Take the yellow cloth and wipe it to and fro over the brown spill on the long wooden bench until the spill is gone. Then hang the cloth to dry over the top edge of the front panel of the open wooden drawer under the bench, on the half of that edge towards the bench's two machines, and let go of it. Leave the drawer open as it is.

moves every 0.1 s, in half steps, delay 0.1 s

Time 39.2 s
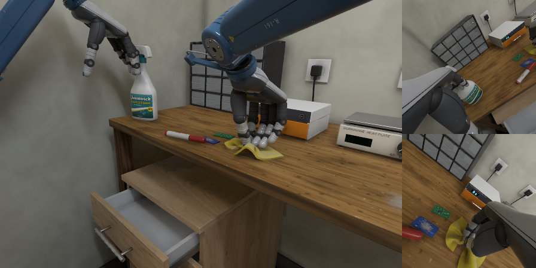C518 R536556398501600501570498572000t523562674i530582679m505577677r482574672l461577655e544469269 L434515446500600500430500428136t521515675i530352677m506351678r482350673l460353646e345533387

R495502482
R485500466
R476502450
R468502440
R465502433
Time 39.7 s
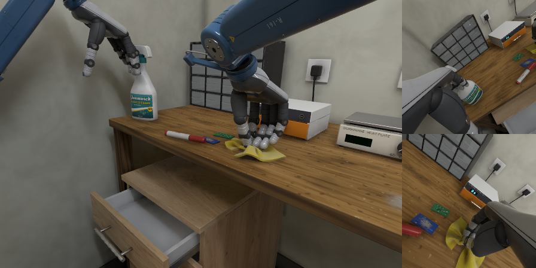C518 R534556394502600502570497572000t523563674i530582679m505577677r482574672l461577655e545469264 L434516446500600500430500428136t521515675i530352677m506351678r482350673l460353646e345533387

R466504436
R470504444
R477504458
R484502470
R496502488
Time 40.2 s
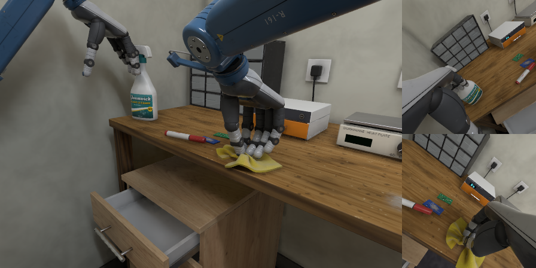C518 R528556380503600503570496572000t523563674i530582679m505577677r482574672l461577655e546470254 L434515445500600500430500428136t521515675i530352677m506351678r482350673l460353646e345533387

R509502501
R523502516
R538500526
R548500532
R552500537
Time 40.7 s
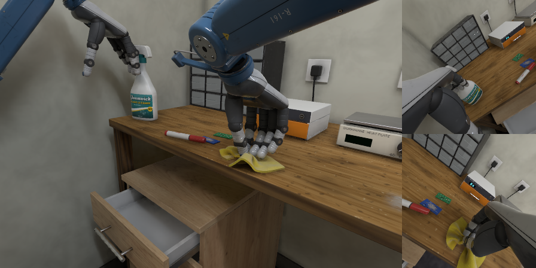C518 R531556382502600502570497572000t523562674i530582679m505577677r482574672l461577655e546469255 L434515445500600500430500428136t521515675i530352677m506351678r482350673l460353646e345533387

R550500536
R545500533
R536500522
R523500513
R511500505
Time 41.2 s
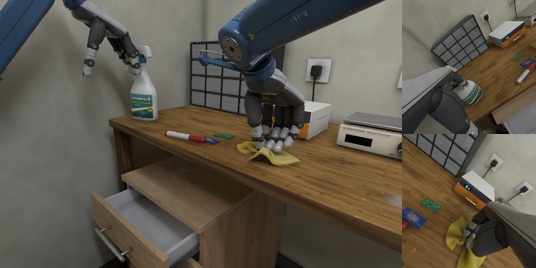C518 R543556390501600501570498572000t523562674i530582679m505577677r482574672l461577655e546467260 L434515446500600500430500428136t521515675i530352677m506351678r482350673l460353646e345533387

hold
hold
hold
R492502490
R486502481
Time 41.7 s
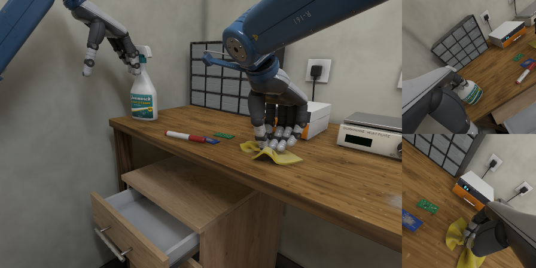C518 R545556391502600502570498572000t523562674i530582679m505577677r482574672l461577655e546467261 L434515446500600500430500428136t521515675i530352677m506351678r482350673l460353646e345533387

R480502465
R475502452
R468504440
R465504438
R465504438
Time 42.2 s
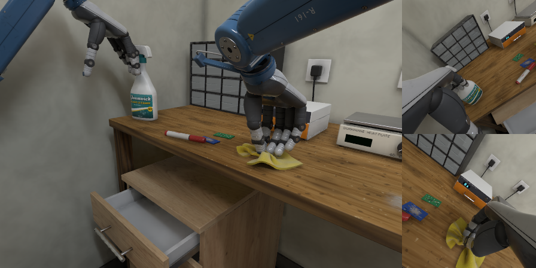C518 R541556385503600502570497572000t523563674i530582679m505577677r482574672l461577655e547467253 L434516446500600500430500428136t521515675i530352677m506351678r482350673l460353646e345533387

R469502443
R474502456
R483502472
R494502491
R506502506
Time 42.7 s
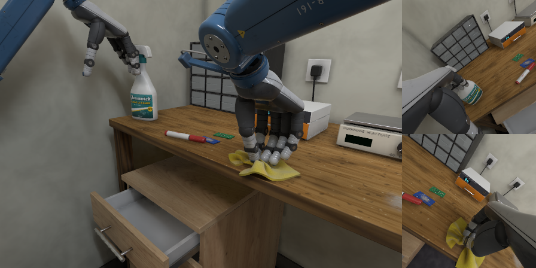C518 R534556372503600503570496572000t523563674i530582679m505577677r482574672l461577655e547467244 L434515445500600500430500428136t521515675i530352677m506351678r482350673l460353646e345533387

R520502521
R534500532e503492531
R544500539
R548500540
R546500538
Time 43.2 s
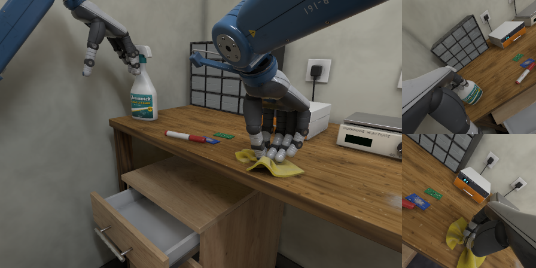C518 R540556377502600502570498572000t523562674i530582679m505577677r482574672l461577655e547466249 L434515446500600500430500428136t521515675i530352677m506351678r482350673l460353646e345533387

R540500534
R529500525
R518502517
R499502504
R486502493
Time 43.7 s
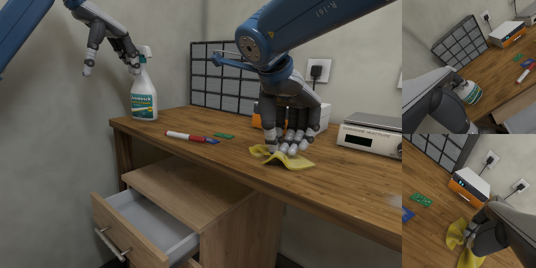C518 R549556385502600501570498572000t523562674i530582679m505577677r482574672l461577655e547465255 L434515446500600500430500428136t521515675i530352677m506351678r482350673l460353646e345533386

R466502482
R453502473
R437502468
R434502465
R434502465
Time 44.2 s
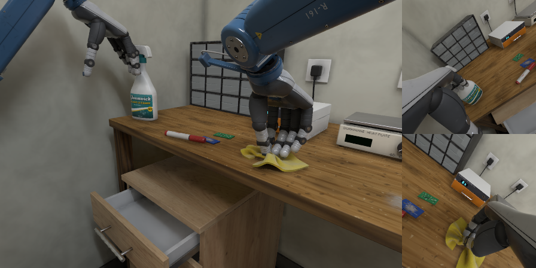C518 R542556382503600502570497572000t523563674i530582679m505577677r482574672l461577655e547466252 L434515446500600500430500428136t521515675i530352677m506351678r482350673l460353646e345533386

R445502468
R456502475
R470502484
R486502496
R498502506
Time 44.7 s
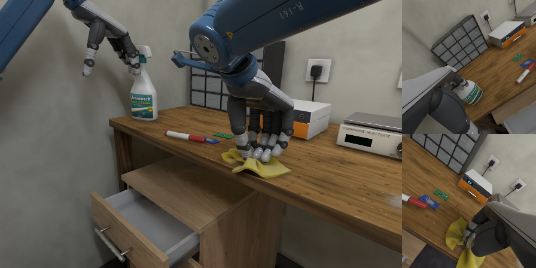C518 R531556375503600503570496571000t523563674i530582679m505577677r482574672l461577655e546468248 L434515445500600500430500428136t521515675i530352677m506351678r482350673l460353646e345533386

R511502519
R520500531
R530500542
R536500551
R540500556
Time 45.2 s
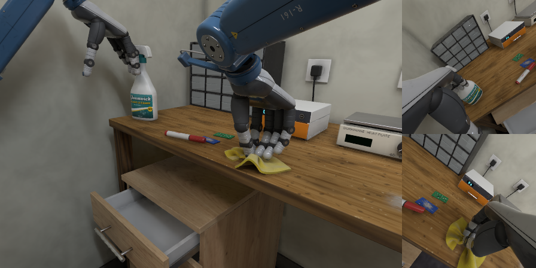C518 R534556381502600501570498572000t523562674i530582679m505577677r482574672l461577655e546468253 L434515445500600500430500428136t521515675i530352677m506351678r482350673l460353646e345533386

R543500558
R540500556
R538500555
R534500547
R528500538
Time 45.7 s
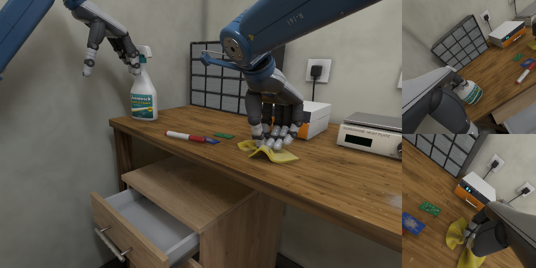C518 R544556395501600501570498572000t523562674i530582679m505577677r482574672l461577655e545467265 L434515446500600500430500428136t521515675i530352677m506351678r482350673l460353646e345533387

R520500523
R512500515
R506500506
hold
hold
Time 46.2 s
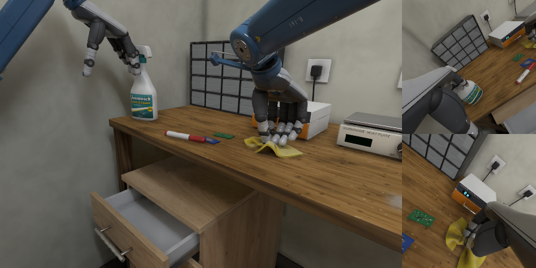C518 R549556402502600501570498572000t523562674i530582679m505577677r482574672l461577655e545467270 L434515446500600500430500428136t521515675i530352677m506351678r482350673l460353646e345533386

hold
R496496495
R491488492
R486476488
R482464483
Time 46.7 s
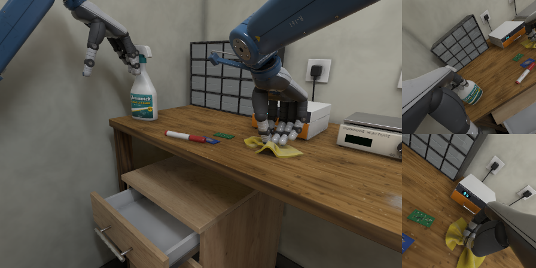C518 R549555401502600502570497572000t523563674i530582679m505577677r482574672l461577655e545467269 L434516446500600500430500428136t521515675i530352677m506351678r482350673l460353646e345533386

R477454477
R472448474
R465446469
R459444465
R449448461
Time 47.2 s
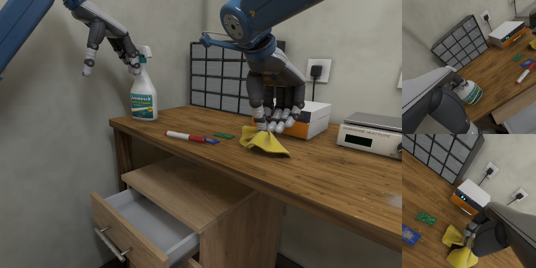C518 R543544396503600503570496571000t523563674i530582679m505577677r482574672l461577655e547463264 L434515446500600500430500428136t521515675i530352677m506351678r482350673l460353646e345533386

R444454458
R439464459
R437474458
R429486459
R421496459
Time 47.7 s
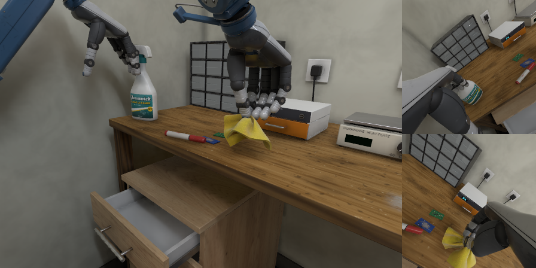C518 R529534386503600503570496571000t523563674i530582679m505577677r482574672l461577655e549460257 L434515446500600500430500428136t521515675i530352677m506351678r482350673l460353646e345533386

R415506465
R414514471
R412524477e491524528
R412532484
R412542491
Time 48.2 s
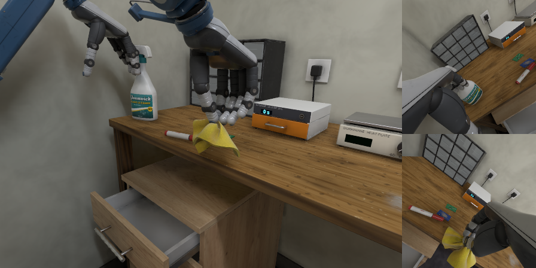C518 R509536377503600503570496571000t523563674i530582679m505577677r482574672l461577655e547464258 L434515446500600500430500428136t521515675i530352677m506351678r482350673l460353646e345533387

R415550498
R419558506
R427562511
R436568517
R444572523e466544547
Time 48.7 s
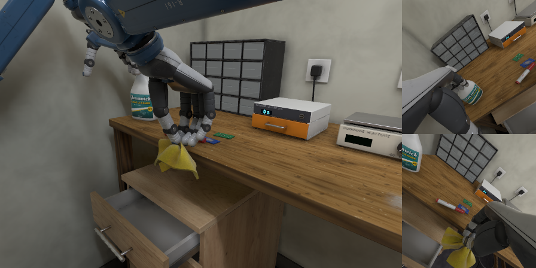C518 R491548377502600502570497571000t523563674i530582679m505577677r482574672l461577655e541476270 L434515446500600500430500428136t521515675i530352677m506351678r482350673l460353646e345533387

R450572524e476516561
R456572523e484490574
R460570524e485478579
R464570521e480482576
R469568518e478486569
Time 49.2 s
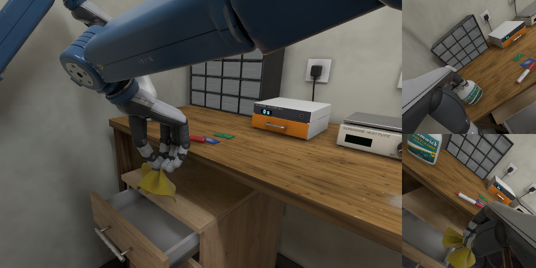C518 R477568384502600502570497572000t523563674i530582679m505577677r482574672l461577655e535480286 L434516446500600500430500428136t521515675i530352677m506351678r482350673l460353646e345533387

R476566515e479492560
R484556509e481492550
R491546506e484494538
R496534502e487494527
R497526501
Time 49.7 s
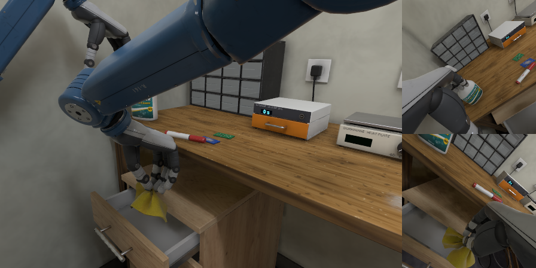C518 R471584388502600502570497572000t523563674i530582679m505577677r482574672l461577655e529477300 L434516446500600500430500428136t521515675i530352677m506351678r482350673l460353646e345533387

R498512499e495498511
hold
hold
hold
R501498498
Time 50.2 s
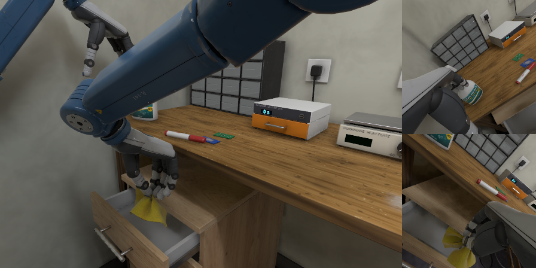C518 R471588388502600502570497572000t523563674i530582679m505577677r482574672l461577655e528477303 L434516446500600500430500428136t521515675i530352677m506351678r482350673l460353646e345533386

hold
hold
hold
hold
hold
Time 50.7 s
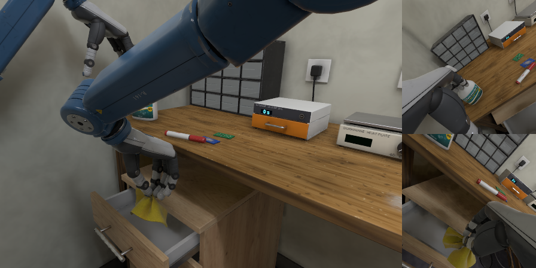C518 R471588388502600502570497572000t523563674i530582679m505577677r482574672l461577655e528477303 L434516446500600500430500428136t521515675i530352677m506351678r482350673l460353646e345533386

R498502496e499496504
R496506492500498500500e499492509
R492508490500496500500e499484516
R492510487500494500500e498478521
R489516488500492500500e496472531
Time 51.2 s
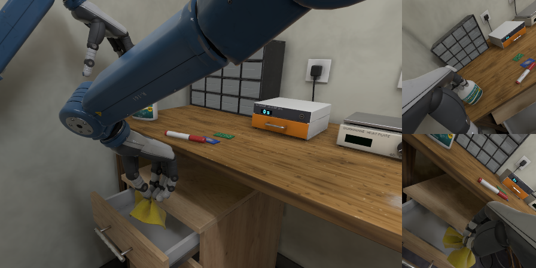C518 R470590387502600502569497573000t523563674i530582679m505577677r482574672l461577655e528476304 L434516446500600500430500428136t521515675i530352677m506351678r482350673l460353646e345533386

R489522488500492500500e490468539
R490524491500492500500e486466546
R493526493500490500500e484464549
R494526494500490500500e479464553
R501524496500492500500e476462554
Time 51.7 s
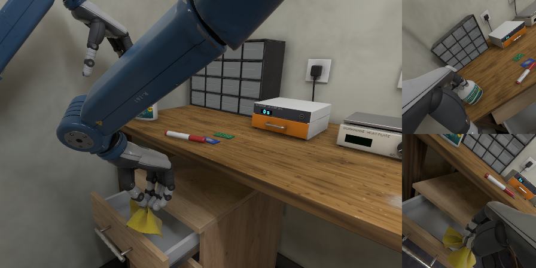C518 R467596385502600502563497577000t523563674i530582679m505577677r482574672l461577655e525468314 L434516446500600500430500428136t521515675i530352677m506351678r482350673l460353646e345533386

R502520497500492500500e474464550
R502518497498494499500e475470544
R499512497498496499500e477476538
R499508497498496499500e480482530
hold
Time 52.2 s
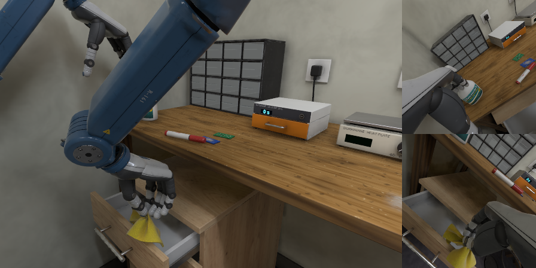C518 R468602385502600503558497581000t523563674i530582679m505577677r482574672l461577655e519460325 L434516446500600500430500428136t521515675i530352677m506351678r482350673l460353646e345533386

hold
hold
hold
hold
hold
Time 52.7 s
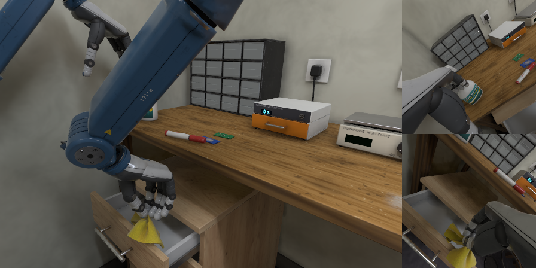C518 R468602385502600502557497582000t523563674i530582679m505577677r482574672l461577655e518459327 L434516446500600500430500428136t521515675i530352677m506351678r482350673l460353646e345533386

hold
hold
R494496494
R491494489500502500500
R484494484500504500500
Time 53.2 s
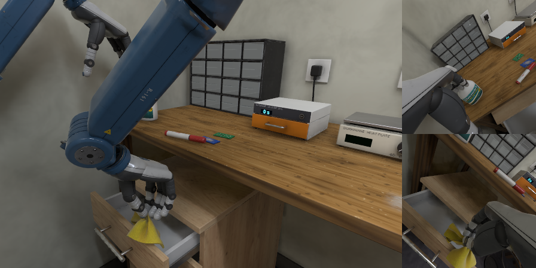C518 R467602384502600502557497582000t523563674i530582679m505577677r482574672l461577655e518459327 L434516446500600500430500428136t521515675i530352677m506351678r482350673l460353646e345533386

R483496482
R482498481500504500500e501518491
R485500480500504500500
R485504480500506500500
R484506484502506501500
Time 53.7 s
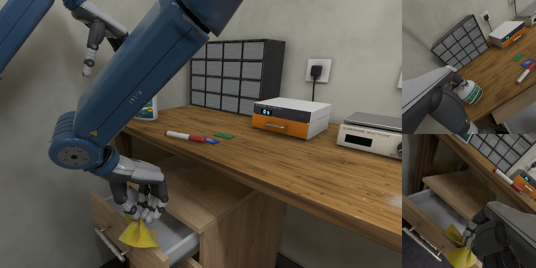C518 R463601380502600502560497580000t523563674i530582679m505577677r482574672l461577655e518462326 L434516446500600500430500428136t521515675i530352677m506351678r482350673l460353646e345533386

R487508487
R492510490500502500500
hold
hold
hold
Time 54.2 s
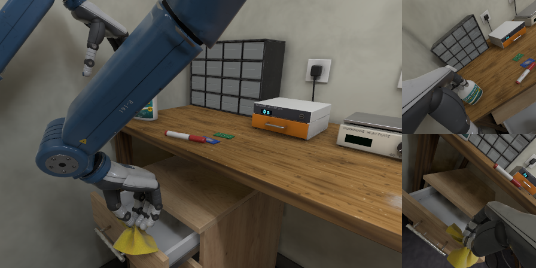C518 R461604378502600502563497578000t523563674i530582679m505577677r482574672l461577655e516466326 L434516446500600500430500428136t521515675i530352677m506351678r482350673l460353646e345533386

hold
hold
hold
hold
hold
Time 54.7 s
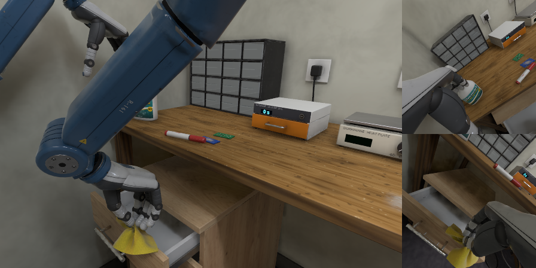C518 R461604378502600502563497578000t523563674i530582679m505577677r482574672l461577655e516466326 L434516446500600500430500428136t521515675i530352677m506351678r482350673l460353646e345533386

hold
hold
hold
R498490496
R498480496
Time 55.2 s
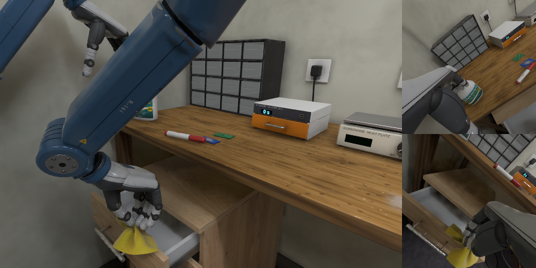C518 R461604378502600502563497578000t523563674i530582679m505577677r482574672l461577655e516466326 L434516446500600500430500428136t521515675i530352677m506351678r482350673l460353646e345533386

R499470497500498500500e517488490
R503466499500496500500
R505468503500496500500e519482486
R507472507500494500500
R510484509500494500500
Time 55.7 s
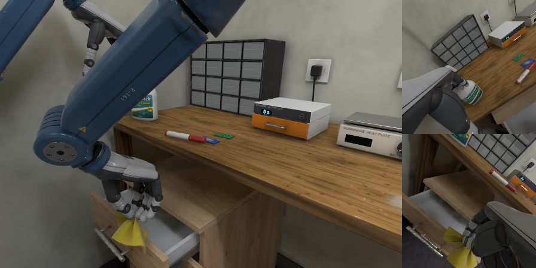C518 R461597378502600502561497579000t523563674i530582679m505577677r482574672l461577655e520462324 L434515446500600500430500428136t521515675i530352677m506351678r482350673l460353646e345533386

R514494512500494500500
R514500514e502488504
R515504513502496501500
R510504507502498501500e498492506
hold
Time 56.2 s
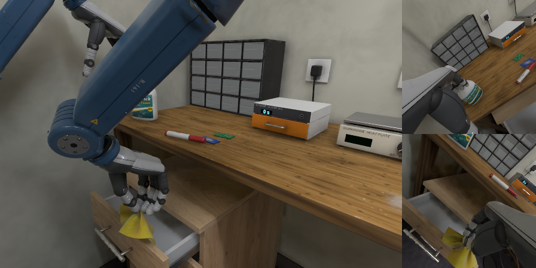C518 R464596381502600502558497582000t523563674i530582679m505577677r482574672l461577655e521459324 L434516446500600500430500428136t521515675i530352677m506351678r482350673l460353646e345533386

hold
hold
hold
hold
hold
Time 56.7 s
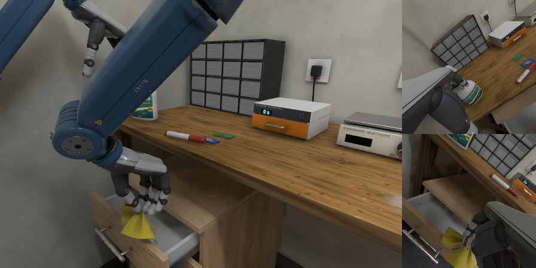C518 R465597382502600502558497582000t523563674i530582679m505577677r482574672l461577655e521458325 L434516446500600500430500428136t521515675i530352677m506351678r482350673l460353646e345533386

hold
hold
hold
hold
hold
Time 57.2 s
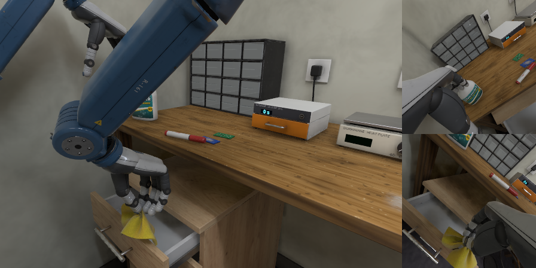C518 R465597382502600502558497582000t523563674i530582679m505577677r482574672l461577655e521458325 L434516446500600500430500428136t521515675i530352677m506351678r482350673l460353646e345533386

hold
hold
hold
hold
hold
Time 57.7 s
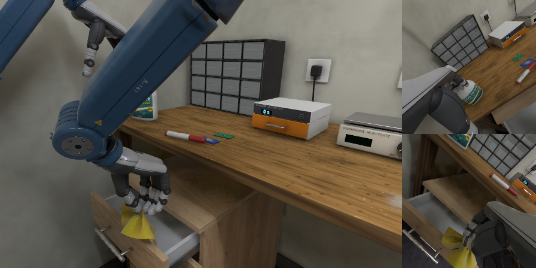C518 R465597382502600502558497582000t523563674i530582679m505577677r482574672l461577655e521458325 L434516446500600500430500428136t521515675i530352677m506351678r482350673l460353646e345533386

R498492496
R496484492e507498493
R492480490
R493482488e509500490
R494488494
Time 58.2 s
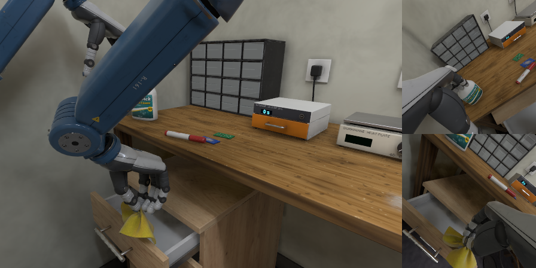C518 R464595381502600502558497582000t523563674i530582679m505577677r482574672l461577655e522457324 L434516446500600500430500428136t521515675i530352677m506351678r482350673l460353646e345533386

hold
hold
hold
hold
hold
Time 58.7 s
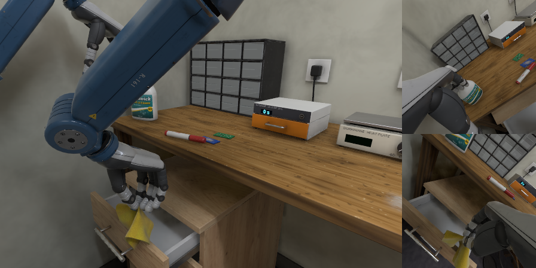C518 R463593380502600502558497582000t523563674i530582679m505577677r482574672l461577655e522457323 L434516446500600500430500428136t521515675i530352677m506351678r482350673l460353646e345533386

hold
hold
hold
hold
hold
